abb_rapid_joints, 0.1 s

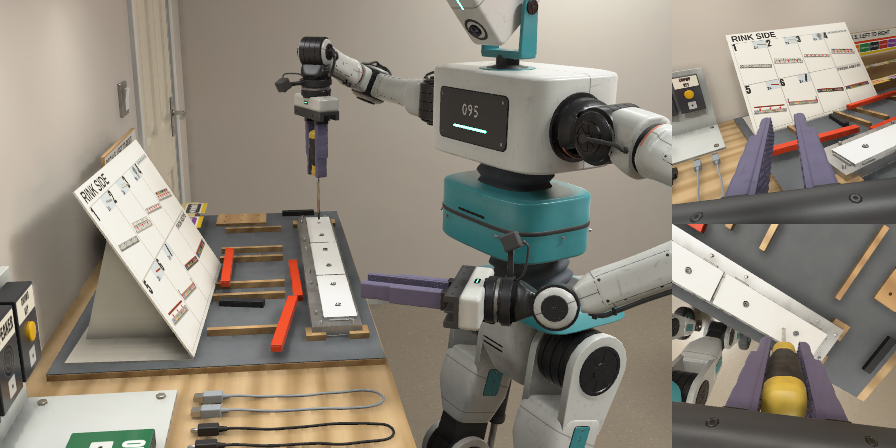R joints 93 94 -69 131 -74 108 38, 277 -385 167, 0 0 -100, 3 -100 0, 29. L joints -2 83 -34 120 -135 -27 17, 466 213 130, 69 -72 0, -72 -69 0, 24. Torso joints 397. Base. Camera 972 1128 531, -42 -86 -28, -90 44 -1
T_ROB_R: MoveAbsJ [93.0,94.1,-69.0,131.5,-74.0,107.8,38.3], vmax, fine, tool0;
T_ROB_R: g_MoveTo 28.7;
T_ROB_L: MoveAbsJ [-1.8,82.6,-33.6,119.6,-134.5,-26.9,16.5], vmax, fine, tool0;
T_ROB_L: g_MoveTo 23.9;
Set_torso [397.4];
Set_base [0.0,0.0,0.0];

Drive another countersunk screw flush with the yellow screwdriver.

T_ROB_R: MoveAbsJ [92.6,89.9,-67.7,131.7,-72.8,108.2,24.2], vmax, fine, tool0;
T_ROB_R: g_MoveTo 18.7;
T_ROB_L: MoveAbsJ [-1.7,82.6,-33.7,119.5,-134.6,-26.9,16.6], vmax, fine, tool0;
Set_base [0.0,0.1,0.0];
